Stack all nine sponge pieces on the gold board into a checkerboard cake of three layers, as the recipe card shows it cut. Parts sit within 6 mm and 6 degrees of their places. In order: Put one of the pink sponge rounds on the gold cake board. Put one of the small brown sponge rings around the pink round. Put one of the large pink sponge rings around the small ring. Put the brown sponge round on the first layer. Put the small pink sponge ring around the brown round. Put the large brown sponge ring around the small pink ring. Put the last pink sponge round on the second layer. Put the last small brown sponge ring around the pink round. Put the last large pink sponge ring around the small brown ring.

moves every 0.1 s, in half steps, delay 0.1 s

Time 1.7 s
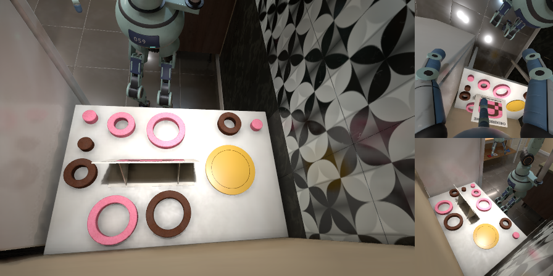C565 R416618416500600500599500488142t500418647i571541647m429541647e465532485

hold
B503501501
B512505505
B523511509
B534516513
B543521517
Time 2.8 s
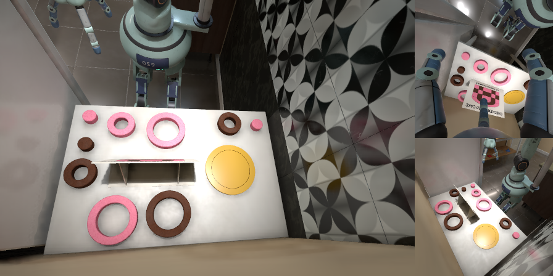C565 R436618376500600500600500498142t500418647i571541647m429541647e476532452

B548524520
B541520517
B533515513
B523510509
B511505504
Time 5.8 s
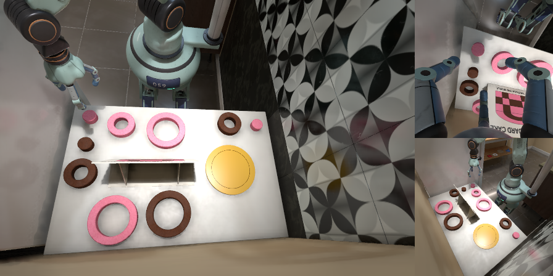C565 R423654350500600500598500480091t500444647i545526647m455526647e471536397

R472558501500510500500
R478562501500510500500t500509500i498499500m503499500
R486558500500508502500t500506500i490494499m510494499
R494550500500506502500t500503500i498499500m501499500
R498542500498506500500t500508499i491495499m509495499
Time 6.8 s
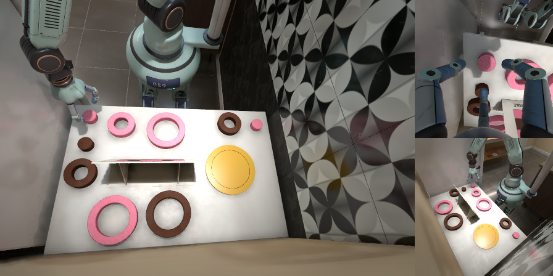C565 R416678350500600500595500468074t500455647i539522646m461522646e455545382

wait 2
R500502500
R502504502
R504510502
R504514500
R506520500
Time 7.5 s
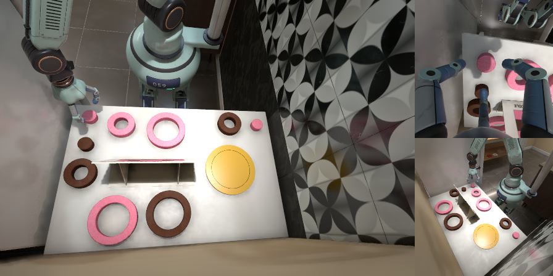C565 R416679350500600500594500467076t500454647i540523646m460523646e455545382

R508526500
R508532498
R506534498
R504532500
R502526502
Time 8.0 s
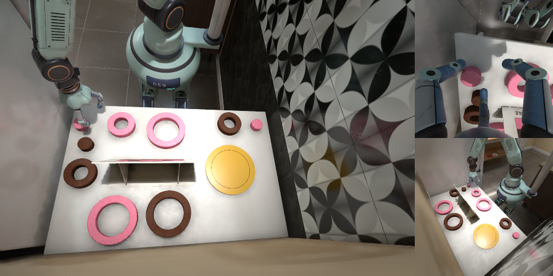C565 R418686350500600500594500467076t500454647i540523646m460523646e451549377

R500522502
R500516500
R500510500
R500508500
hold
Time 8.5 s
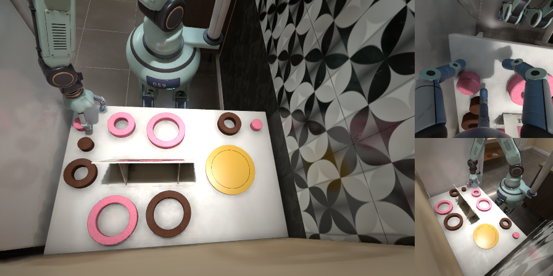C565 R418692350500600500594500467076t500454647i540523646m460523646e449552374

hold
hold
R500500498500502500500
R500500496500506500500
R500500494500510500500
R500500490500514500500
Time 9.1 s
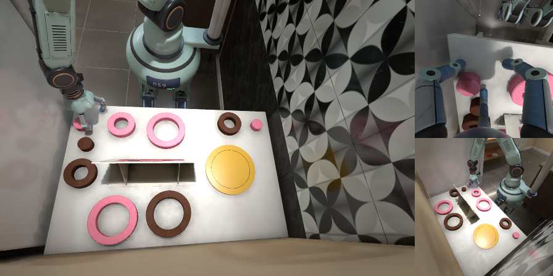C565 R418693350500600500594500465076t500454647i540523646m460523646e448552374

R500500486500518500500
R500500484500522500500
R497500482500526500500
R493500480500526500500
R487500482500526500500
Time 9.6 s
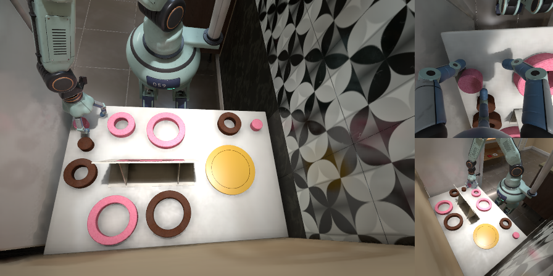C565 R418693346500600500586500448076t500454647i540523646m460523646e449553372

R482502485500526500500
R480502491500526500500
R482500493500524500500
R486500494500520500500
R490500496500518500500
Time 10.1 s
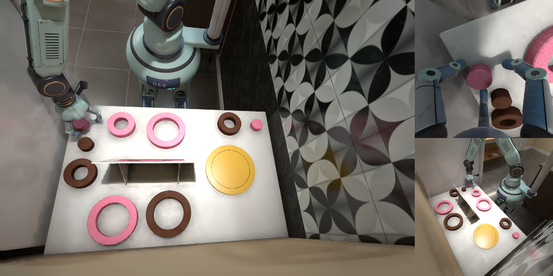C565 R414693343500600500572500431076t500454647i540523646m460523646e447555371

R492500498500512500500
R496500498500508500500
R498500498
hold
hold
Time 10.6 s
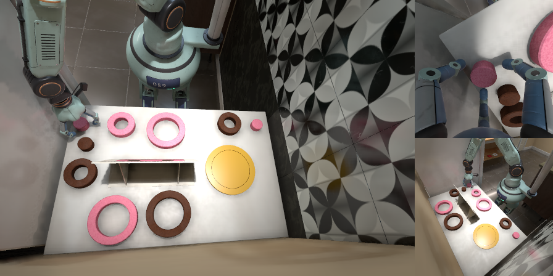C565 R411693342500600500562500422076t500454647i540523646m460523646e446556371

Rt500505500i496498500m504498500
hold
Rt500505500i496498500m504498500
Rt500505500i496498500m504498500
Rt500505500i496498500m504498500
Rt500505500i496498500m504498500
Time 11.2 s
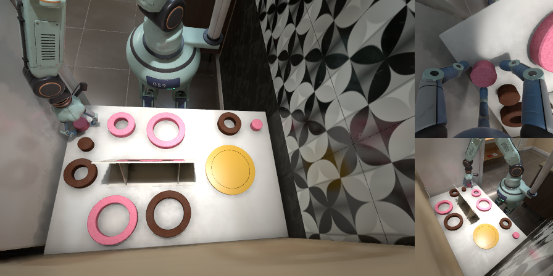C565 R411693342500600500563500422064t500461647i535520647m465520646e446556371

Rt500506500i496498500m504498500
Rt500506500i496498500m504498500
Rt500506500i496498500m504498500
Rt500506500i496497500m504498500
Rt500506500i496497500m504498500
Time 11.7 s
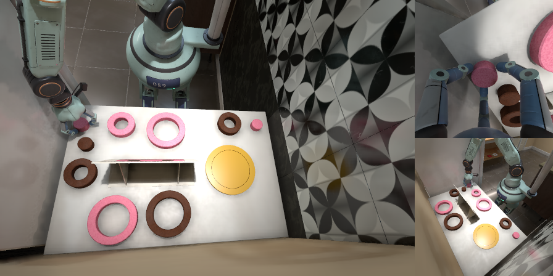C565 R411693342500600500563500422049t500470647i529517647m471517646e446556371

Rt500506500i496498500m504497500
Rt500503499i497498499m503498499
Rt500505497i493496497m507495497
Rt500509496i489493496m511493496
Rm511493496
hold
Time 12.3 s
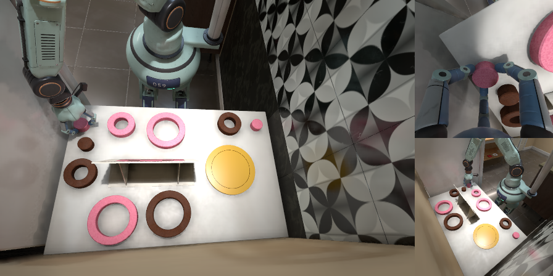C565 R411693342500600500563500422044t500474646i527516646m472516646e446556371

hold
R500494500
R500488500
R500478502
R500470500
R502460500
R506454500
